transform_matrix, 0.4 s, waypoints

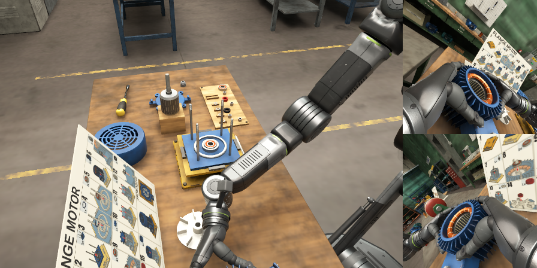R 590 -34 96, -5 96 -27, 100 5 0, 96, tips 12 -26 115, 20 123 115, 3 122 117, -13 119 115, -28 109 99. L 587 24 95, 7 -96 -27, -100 -7 0, 96, tips 13 27 115, 20 -122 115, 3 -122 117, -13 -119 115, -28 -108 100. Base. Camera 750 158 702, -37 -68 -64, -87 49 -1
right matrix: -0.011 0.999 -0.050 0.590 0.266 0.052 0.963 -0.034 0.964 -0.003 -0.266 0.096; gripper: 0.096; thumb: 0.012 -0.026 0.115; index: 0.020 0.123 0.115; middle: 0.003 0.122 0.117; ring: -0.013 0.119 0.115; little: -0.028 0.109 0.099
left matrix: 0.021 -0.998 0.066 0.587 -0.267 -0.069 -0.961 0.024 0.964 0.002 -0.268 0.095; gripper: 0.096; thumb: 0.013 0.027 0.115; index: 0.020 -0.122 0.115; middle: 0.003 -0.122 0.117; ring: -0.013 -0.119 0.115; little: -0.028 -0.108 0.100
base: 0.000 0.000 0.000

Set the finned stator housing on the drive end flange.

right matrix: -0.004 0.998 -0.063 0.590 0.260 0.062 0.964 -0.015 0.966 -0.012 -0.260 0.117; thumb: 0.015 -0.013 0.120; index: 0.021 0.109 0.121; middle: 0.004 0.113 0.120; ring: -0.012 0.115 0.117
left matrix: 0.025 -0.998 0.056 0.589 -0.256 -0.061 -0.965 0.001 0.966 0.010 -0.257 0.117; thumb: 0.015 0.015 0.120; index: 0.021 -0.108 0.121; middle: 0.004 -0.111 0.121; ring: -0.012 -0.115 0.117; little: -0.028 -0.108 0.099
